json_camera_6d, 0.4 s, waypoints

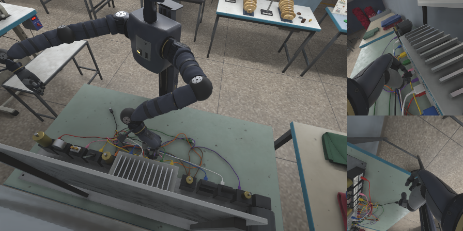R -717 -127 904, 83 56 8, -36 40 84, 10, tips 18 29 107, 18 65 108, 6 43 74, -10 41 66, -22 40 59. L -102 191 771, -7 81 59, -96 -21 18, 4, tips 16 -33 125, 16 -60 125, 7 -45 62, -10 -43 56, -22 -41 51. Base. Camera 862, 5 -57 -82
{"right": {"position": [-0.717, -0.127, 0.904], "rotation": [-0.438, 0.724, -0.534, -0.357, 0.405, 0.842], "gripper": 0.010, "thumb": [0.018, 0.029, 0.107], "index": [0.018, 0.065, 0.108], "middle": [0.006, 0.043, 0.074], "ring": [-0.010, 0.041, 0.066], "little": [-0.022, 0.040, 0.059]}, "left": {"position": [-0.102, 0.191, 0.771], "rotation": [-0.269, 0.550, -0.791, -0.961, -0.210, 0.181], "gripper": 0.004, "thumb": [0.016, -0.033, 0.125], "index": [0.016, -0.060, 0.125], "middle": [0.007, -0.045, 0.062], "ring": [-0.010, -0.043, 0.056], "little": [-0.022, -0.041, 0.051]}, "base": [0.000, 0.000, 0.000]}

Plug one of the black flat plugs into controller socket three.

{"right": {"position": [-0.716, -0.127, 0.904], "rotation": [-0.438, 0.724, -0.534, -0.357, 0.405, 0.842], "gripper": 0.011, "thumb": [0.017, 0.028, 0.106], "index": [0.018, 0.066, 0.108], "middle": [0.006, 0.044, 0.074], "ring": [-0.010, 0.041, 0.066], "little": [-0.022, 0.040, 0.059]}, "left": {"position": [-0.102, 0.193, 0.769], "rotation": [-0.279, 0.554, -0.785, -0.958, -0.215, 0.189], "gripper": 0.000, "thumb": [0.016, -0.047, 0.120], "index": [0.017, -0.048, 0.121], "middle": [0.007, -0.045, 0.062], "ring": [-0.010, -0.043, 0.056], "little": [-0.022, -0.041, 0.051]}, "base": [0.000, 0.000, 0.000]}
